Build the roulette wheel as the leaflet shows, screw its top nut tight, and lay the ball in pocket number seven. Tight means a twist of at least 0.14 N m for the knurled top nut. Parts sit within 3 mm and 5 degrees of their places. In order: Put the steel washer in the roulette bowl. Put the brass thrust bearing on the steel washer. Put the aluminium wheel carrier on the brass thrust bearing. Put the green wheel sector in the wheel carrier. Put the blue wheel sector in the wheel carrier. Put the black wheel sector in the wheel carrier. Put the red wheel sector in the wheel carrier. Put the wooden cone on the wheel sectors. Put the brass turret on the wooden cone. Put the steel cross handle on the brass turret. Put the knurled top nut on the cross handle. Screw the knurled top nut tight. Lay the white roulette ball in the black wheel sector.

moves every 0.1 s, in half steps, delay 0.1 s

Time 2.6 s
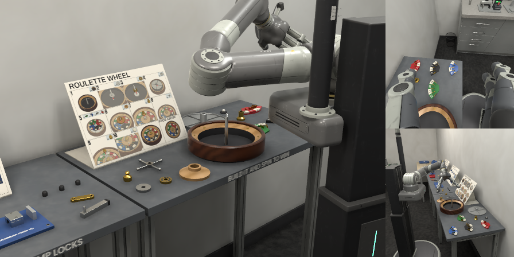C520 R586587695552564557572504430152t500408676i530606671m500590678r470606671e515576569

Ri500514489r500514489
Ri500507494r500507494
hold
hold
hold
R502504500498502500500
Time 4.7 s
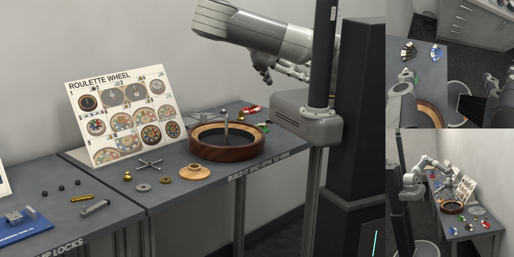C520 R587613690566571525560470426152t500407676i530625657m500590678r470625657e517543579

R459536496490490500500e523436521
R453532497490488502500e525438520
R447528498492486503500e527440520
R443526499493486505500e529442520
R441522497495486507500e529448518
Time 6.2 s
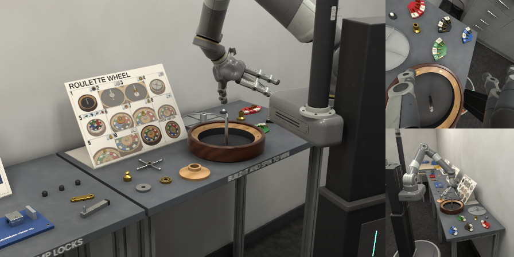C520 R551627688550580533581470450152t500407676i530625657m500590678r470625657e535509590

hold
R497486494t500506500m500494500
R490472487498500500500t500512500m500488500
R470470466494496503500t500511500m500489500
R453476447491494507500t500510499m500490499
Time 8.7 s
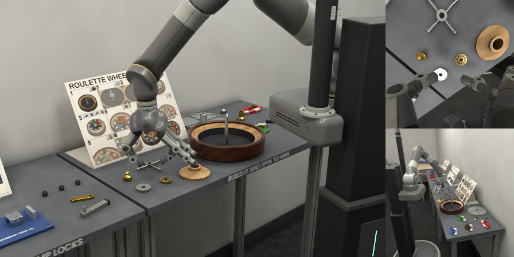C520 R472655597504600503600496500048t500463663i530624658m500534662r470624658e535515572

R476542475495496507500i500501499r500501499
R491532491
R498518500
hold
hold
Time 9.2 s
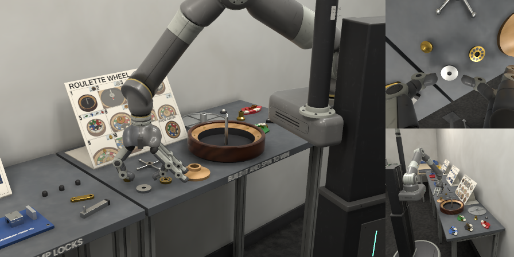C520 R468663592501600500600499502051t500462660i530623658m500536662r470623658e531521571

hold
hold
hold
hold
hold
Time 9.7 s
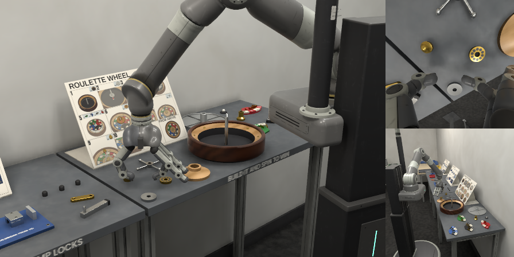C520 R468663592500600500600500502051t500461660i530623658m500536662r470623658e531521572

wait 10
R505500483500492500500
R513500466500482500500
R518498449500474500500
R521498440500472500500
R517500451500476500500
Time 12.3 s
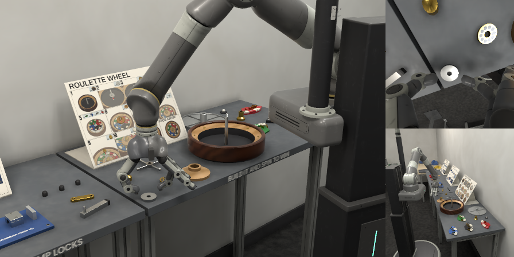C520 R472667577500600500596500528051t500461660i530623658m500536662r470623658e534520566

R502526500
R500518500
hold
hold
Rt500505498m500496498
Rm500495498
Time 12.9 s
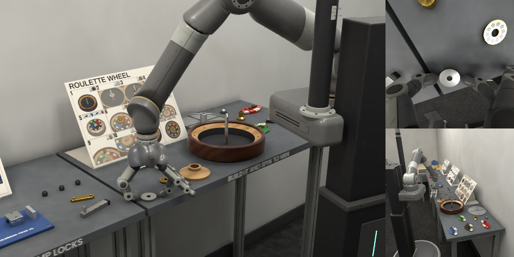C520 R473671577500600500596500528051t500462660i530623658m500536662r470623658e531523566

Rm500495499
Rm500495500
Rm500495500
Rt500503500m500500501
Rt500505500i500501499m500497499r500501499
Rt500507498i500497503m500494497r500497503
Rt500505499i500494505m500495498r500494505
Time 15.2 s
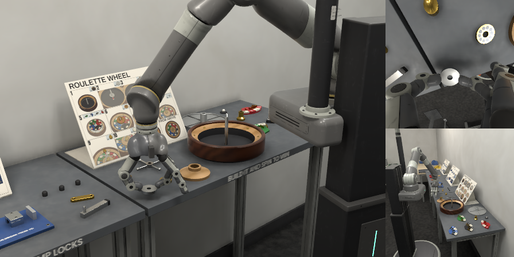C520 R473664577500600500596500528035t500470658i530599675m500528660r470598675e535519566

R508470511500492500500
R521458529500480500500i500498501
R535454553500466500500
R546454574498452500500
R556456585500444498500
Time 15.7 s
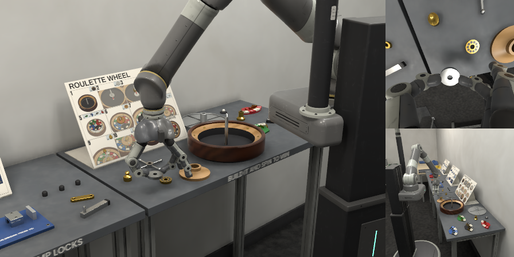C520 R478654586499600500588500547035t500470658i530597676m500528660r470595676e539510572

R560458590500440498500
R560460590500440498500
R559460592500440500500
R559460592500440500500
R560460590502440498500
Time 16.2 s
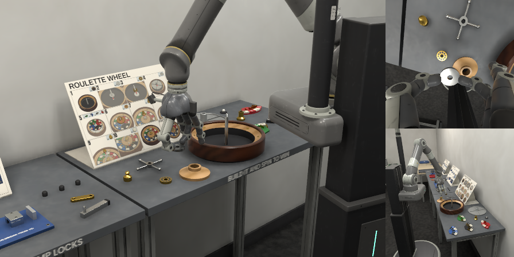C520 R494643611499600499548501588035t500470658i530597676m500528660r470595676e550495593

R560460590502438498500
R558460590500438498500
R559462592500440498500
R559466592500440498500
R559472592502440498500
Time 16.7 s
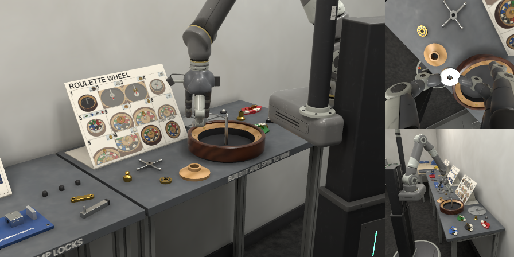C520 R510632636499600500491500600035t500470658i530597676m500528660r470595676e565486609

R563480595502438498500
R563486595500438500500
R561494594500440500500
R558502590502442498500
R551512579502450498500
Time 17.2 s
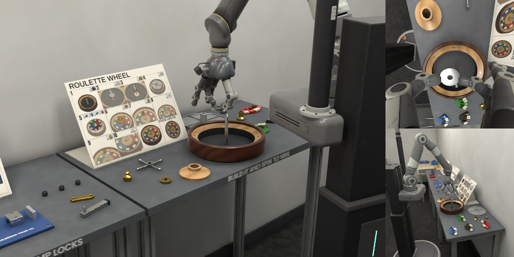C520 R527629662499600499437500578035t500470658i530597676m500528660r470595676e576483621

R540522563500462500500
R524526537500476500500
R511524517502490500500
R503514504
hold
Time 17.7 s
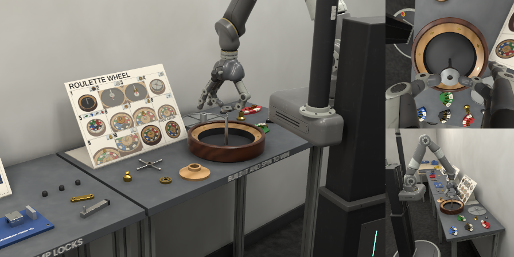C520 R535634674500600499419500559035t500470658i530597676m500528660r470595676e576486630

hold
hold
hold
R498508498
R498516498
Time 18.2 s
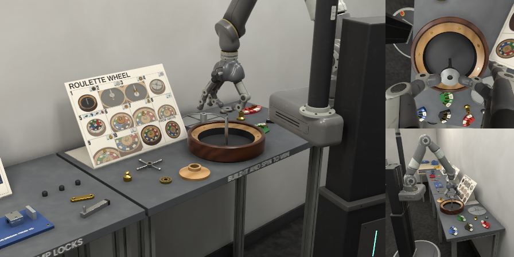C520 R535635674500600500420500560035t500470658i530597676m500528660r470595676e575486631

R498520498
R500518498
R500522498
R500528500
R500540502
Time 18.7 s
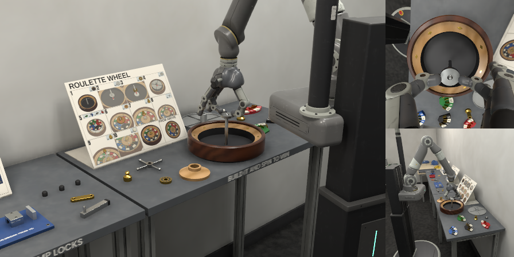C520 R534641673500600500420500560035t500470658i530597676m500528660r470595676e572489633

R500548500
R500542500
R502528500
R502512500
hold
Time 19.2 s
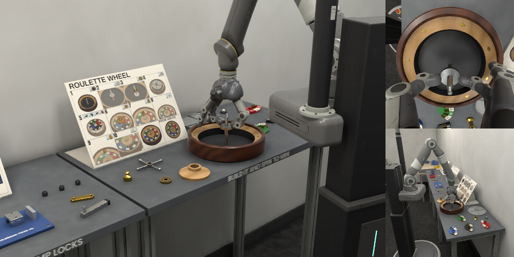C520 R534651673500600500420500560035t500470658i530597676m500528660r470595676e566494640

hold
Ri500499500r500498501
Ri500500499r500497501
Ri500493503r500493503
Rr500493503
Ri500493503r500493503
Ri500493503r500493502
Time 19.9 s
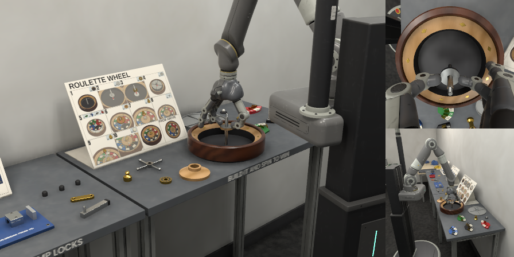C520 R534651673500600500420500560035t500470658i530591678m500528660r470588679e566494640

Ri500493503r500493502
Ri500493502r500493502
Ri500493502r500493502
hold
hold
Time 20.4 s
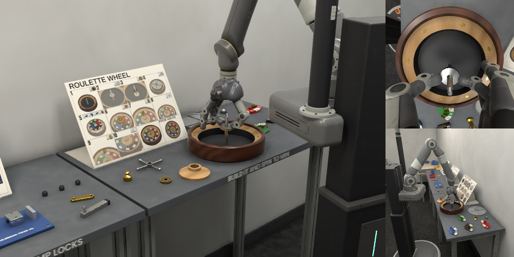C520 R534651674499600500420500560031t500473660i530580682m500527660r470578682e566494640

Ri500493502r500493502
R504502497i500488503r500488502
R504514499502500500500t500502498r500489502
R504528499502500502500i500493501r500492501
R504538497503498504500i500495500r500493500
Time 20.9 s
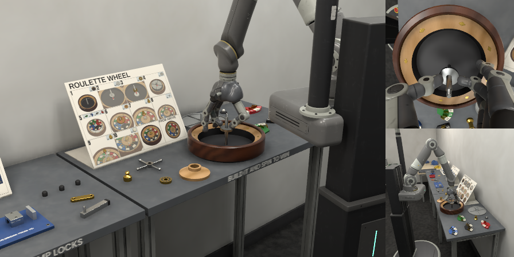C520 R534653674499600501420499559028t500474657i530569685m500526660r470566684e565495640

R506540497503500504500t500502499i500496500m500491496
R506536497503500504500i500496500r500495500
R504528497503500504500
R504516497
hold
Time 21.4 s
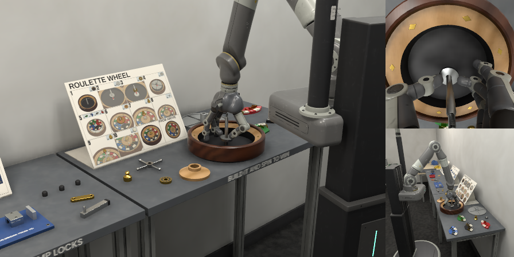C520 R534662674496600503420495559028t500474657i530563685m500526660r470558684e561500646

hold
Rt500494506i500496499m500506498r500497499
Rm500511504
Rt500494506i500496499m500511503r500496499
Rt500493506i500495499m500499503r500496499
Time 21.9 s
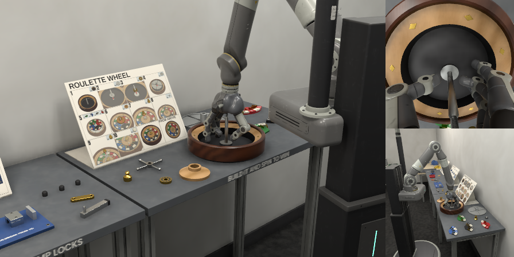C520 R535662674496600503420495559040t500470661i530559684m500533661r470555684e561501646

R500500500t500493506i500495499m500495503r500496499
Rt500492505i500495499r500496499
Rt500492505i500495499m500495503r500496499
Rt500492504i500495499m500495502r500496499
Rt500491504i500495499m500495502r500496499
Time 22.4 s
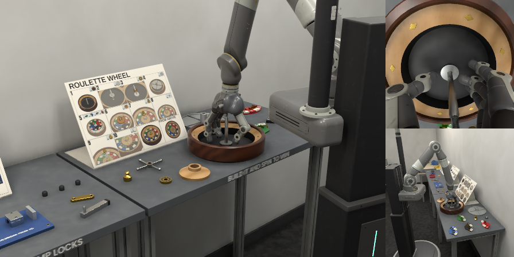C520 R535662674496600503420495559047t500459669i530551682m500529666r470549682e561501646

Rt500491504i500495499m500497502r500496499
Rt500491503i500495499m500499502r500496498
Rt500492503i500496498m500501503r500496498
R500498500t500492503i500496498m500502503r500496498
R500488500t500494502i500496498m500502503r500496498
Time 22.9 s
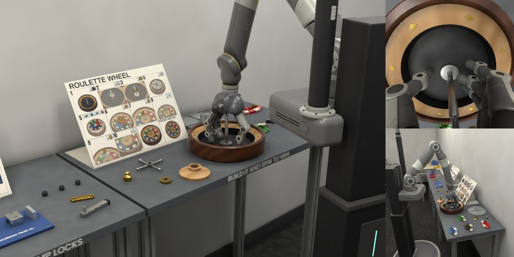C520 R535662674496600503420495559057t500446674i530543680m500526669r470542680e561501646

R500474500i500496498m500503503
R500456500m500503502
R500440500t500499500m500504502
R500424498m500504502
R500416498m500503502
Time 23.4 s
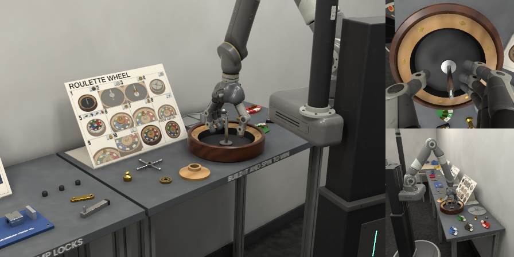C520 R534651674496600503420495559066t500442676i530539678m500531673r470539678e566494641

R500420500m500503502
R500432502m500503502
R500452502m500503502
R500470500m500503502
R500486500m500503502
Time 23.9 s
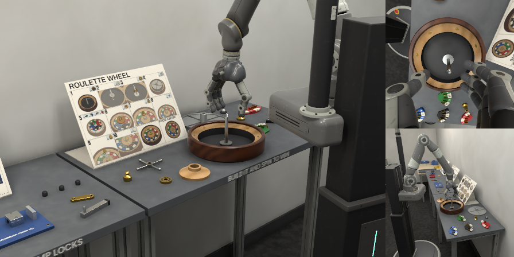C520 R535633673496600503420494559072t500441676i530539678m500536677r470539678e578485629

hold
hold
R497486496500496500500t500504500i500534502m500504494r500534502
R490472487500490500500t500512497i500586479m500496482r500586479
R476470465500474498500t500512496m500495483
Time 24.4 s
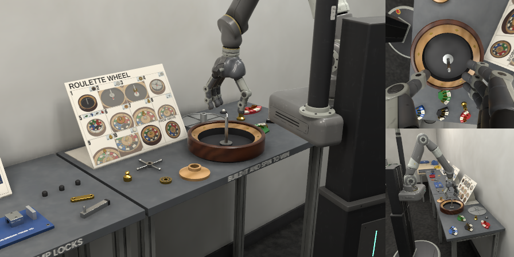C520 R534630673496600503418495557073t500443676i530559681m500539674r470559681e580484627

R459478444502456498500t500512492m500499493
R442492426501440496500t500512488m500498497
R434506413501428496500t500512489m500499499
R432520411499424496500t500509499i500499501m500490495r500499501
R434532413499426496500t500499499i500500499m500499499r500500499
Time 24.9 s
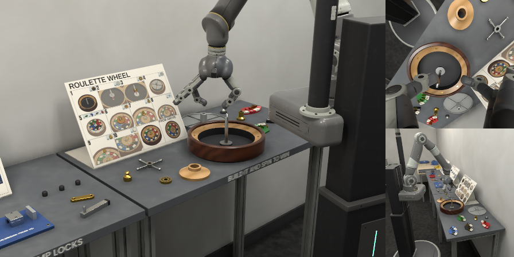C520 R520627654497600503400497508046t500464662i530624657m500533661r470624657e579482621

R436542415500426498500t500499495
R437550417500426500500t500499494
R439552418500426500500t500501498m500499500
R439552420500428498500t500503502i500502498m500490497r500502498
R439552420500428498500t500499501i500505495m500501500r500505495
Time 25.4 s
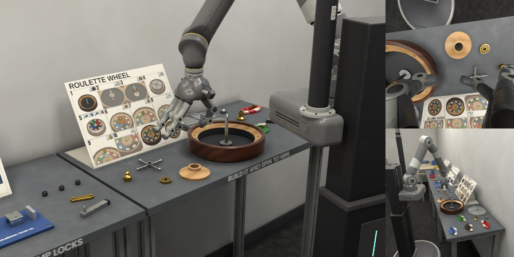C520 R503640631499600501420500440043t500465658i530619662m500531660r470619662e563489623

R439552418498428500500t500500499i500503497m500503501r500503497
R441554420498430500500i500503497r500503497
R446554427500434500500
R456554440500446500500i500504497r500504497
R467550455498460502500
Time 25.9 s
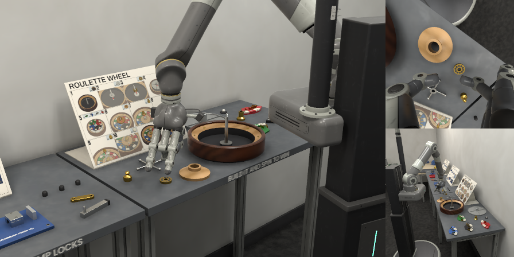C520 R487655610501600501474501404043t500465658i530616664m500532660r470616664e543503623

R482540474498476502500
R493528491i500505496r500505496
R500516498500498502500i500505496r500505496
hold
hold
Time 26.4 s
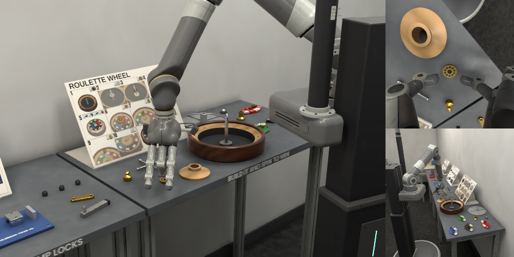C520 R483664605500600500489500401043t500465658i530623658m500532660r470623658e535512622

Ri500502498r500502498
hold
hold
R500510500
R500522500
R500532500
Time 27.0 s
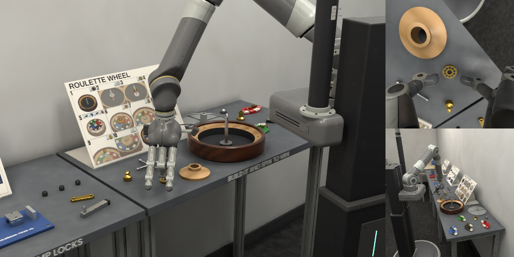C520 R483665605500600500489500401043t500465658i530623659m500532660r470623659e535512622

R500532502
R500526502
R500518500e491512493
Re495506493
hold
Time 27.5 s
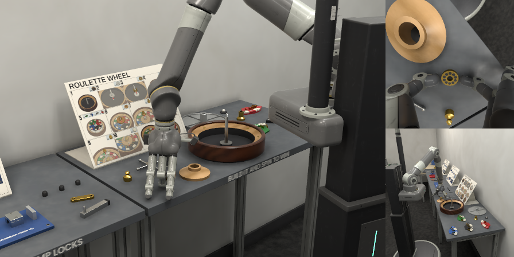C520 R483672605500600500489500401043t500465658i530623659m500532660r470623659e531517621

hold
hold
Rt500506500i500502498m500495500r500502498
hold
Rt500506500m500495500
Rt500504500m500495500
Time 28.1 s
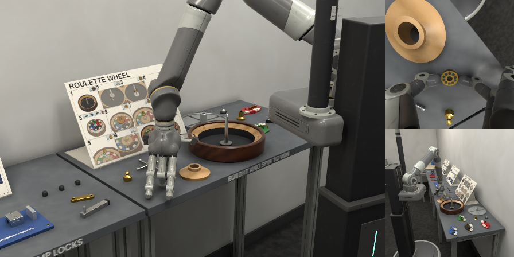C520 R483672605500600500489500401035t500470658i530622659m500528660r470622659e530517621

Rt500503500m500495500
Rt500499499m500498499
Rt500501498i500499500m500495497r500499500
Rt500504497i500495504m500491495r500495504
Ri500493506m500492497r500493506
Rt500503500i500494504m500496500r500494505
R502500502i500497502m500498501r500497502
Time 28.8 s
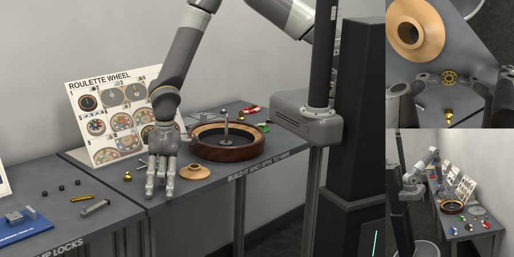C520 R483671604500600500489500401029t500471657i530617664m500523658r470617664e531517621

R502492502i500499501m500498500r500499501
R500482502t500504499i500496503m500496499r500501499
R500472502i500498502m500495499
R500468500t500504498i500499500m500494498r500502499
R500474500t500505498i500499501m500493497r500501499
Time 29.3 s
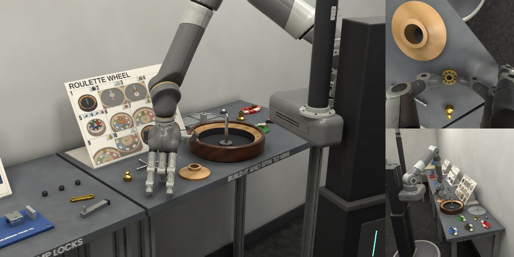C520 R483668605500600500489500401028t500472658i530613667m500524660r470613667e533514621

R500484500t500506498i500497502m500492497r500499500
Ri500495503m500491496r500497502
Ri500497502m500490496r500493504
Rt500507497i500495503m500489495r500492505
Ri500494504r500492505
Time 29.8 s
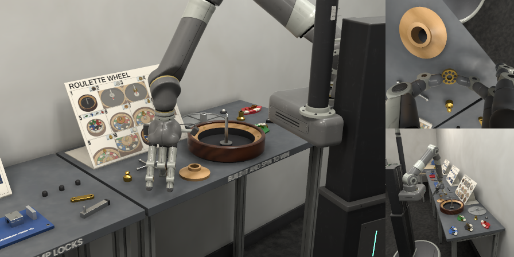C520 R483664605500600500489500401028t500473658i530609669m500524660r470610668e535512621

Rr500492504
hold
R502490502r500495502
R505476505500504500500r500495502
R513462518500510500500
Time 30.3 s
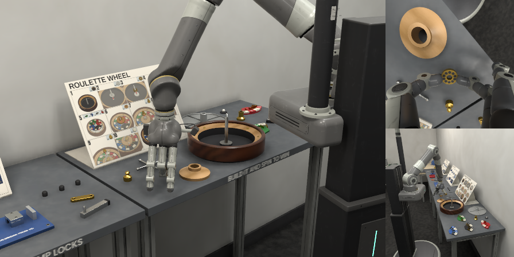C520 R483663605500600500489500401028t500473658i530603673m500524660r470599674e535511621

R526454535500520500500
R539448555498530500500
R553446571498538498500
R561446580500544498500
R561448582500546498500
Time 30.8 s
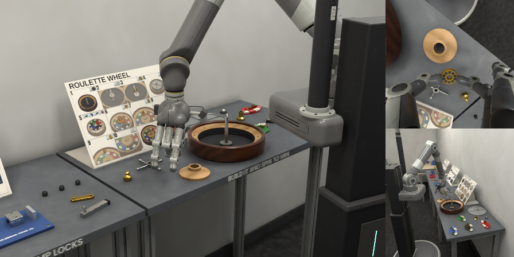C520 R492651617500600500467500406028t500473658i530603673m500524660r470595676e548500626

R561450582500546498500
R561452584500546498500
R561452584500546498500
R561452582500548498500
R561458584502548498500
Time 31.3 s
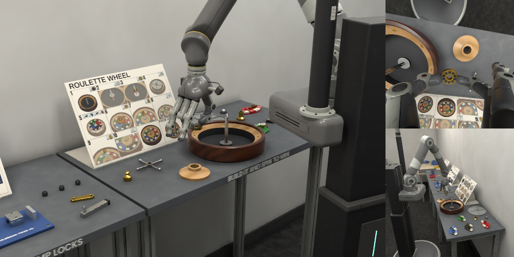C520 R509637639500600499430499429028t500473658i530603673m500524660r470595676e568489629

R564466587502546498500
R564476587500546500500
R566488589500546500500
R561502582500540498500
R549516567500534498500
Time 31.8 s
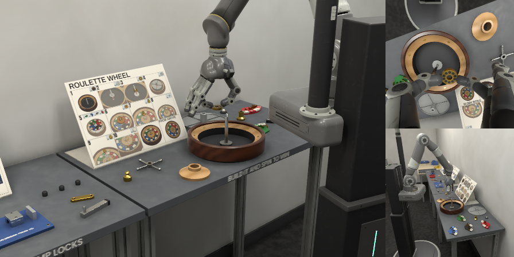C520 R526629663499600500406499467028t500473658i530603673m500524660r470595676e581484629

R533526545502522498500
R516528522502510500500
R505520505502504500500
R502508500
hold
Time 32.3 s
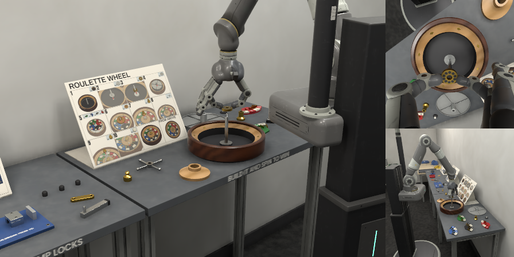C520 R534635674500600499401500485028t500473658i530603673m500524660r470595676e580487636

hold
hold
R498508500e490504500
R498518500
R498520500
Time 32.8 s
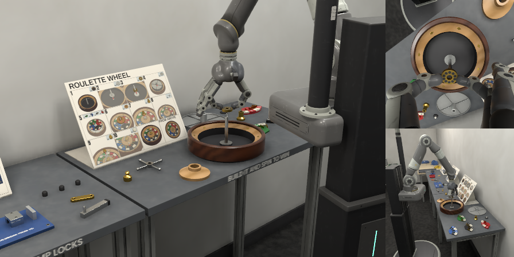C520 R534635674500600500401500485028t500473658i530603673m500524660r470595676e579487635

R502520500
R502522500
R500526500
R500538500
R500548500
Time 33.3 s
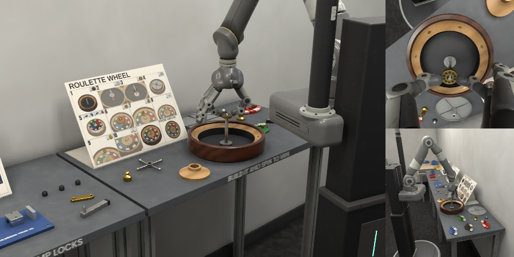C520 R534642674500600500401500485028t500473658i530603673m500524660r470595676e575490639

R500542500
R500528500
R502514500
hold
hold
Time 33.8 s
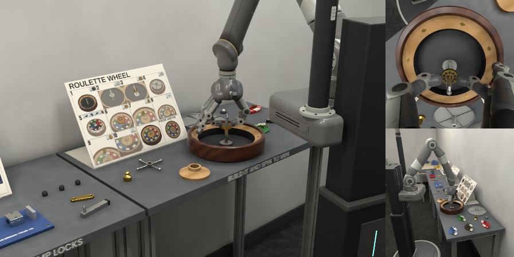C520 R534651674501600500401500485028t500473658i530603673m500524660r470595676e570495644

hold
hold
Ri500501499r500493503
Ri500493504
Rr500493503
Ri500493503r500493503
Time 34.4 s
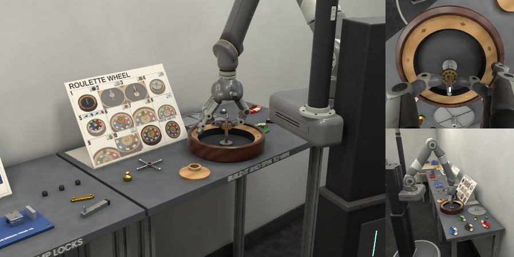C520 R534651674500600500401500485028t500473658i530600675m500524660r470590678e570495644

Ri500493503r500493502
Ri500493503r500493502
Ri500493503r500493502
Ri500493503r500493502
hold
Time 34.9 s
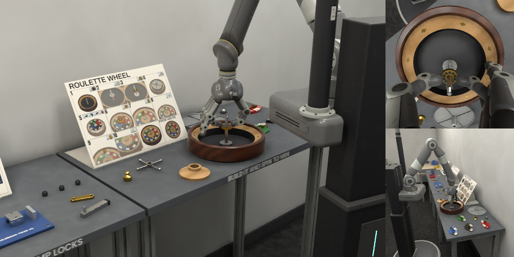C520 R534651674500600500401500485028t500473658i530589680m500524660r470579682e570495644

hold
R500512500500500502500i500490503r500487502
R500528502499500504500
R502538502499500506500i500492502r500489502
R504542501499500506500i500494501r500492500
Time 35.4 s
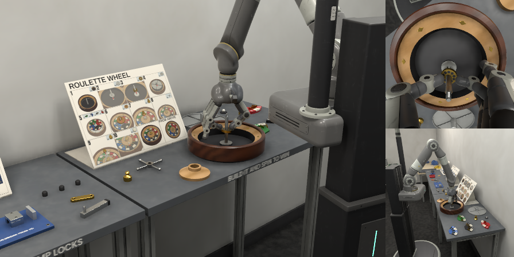C520 R534655674498600499401498485022t500477659i530578683m500522660r470566684e569496646

R504536501i500494501r500494500
R504528501501500504500t500502498i500494501r500495500
R504516501
hold
hold
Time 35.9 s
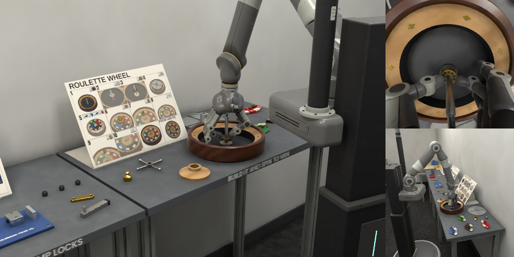C520 R534662674495600500401495485022t500477656i530570685m500522660r470558684e567501652

R504502501t500497507i500505497m500505498r500505498
Rt500500506r500486500
Rt500502506i500505497m500505498r500486500
R502504500498500500500t500499506i500505497m500505497r500486500
Rt500494507m500506499r500486499
